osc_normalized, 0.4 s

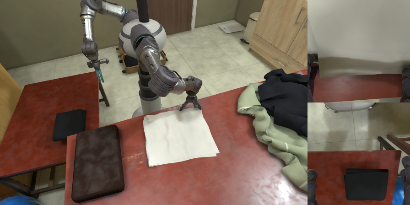R 273 39 861, 0 0 -100, 0 100 0, 83, tips 0 -50 96, 8 49 97, -8 49 97. L -138 348 749, 0 0 -100, 98 -19 0, 83, tips 0 52 95, 8 -50 96, -8 -49 97. Camera 167 888 1472, -14 -66 -74, -95 29 -8

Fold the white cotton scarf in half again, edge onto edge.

[0.000, 0.000, 0.000, 0.000, 0.000, 0.000, -1.00, 0.000, 0.000, 0.000, 0.000, 0.000, 0.000, 0.000, 0.000, 0.000, -0.022, 0.005, 0.000, 0.000, 0.000, 0.000, -0.59, 0.000, -0.090, 0.027, 0.000, 0.068, 0.019, 0.000, 0.068, 0.018]
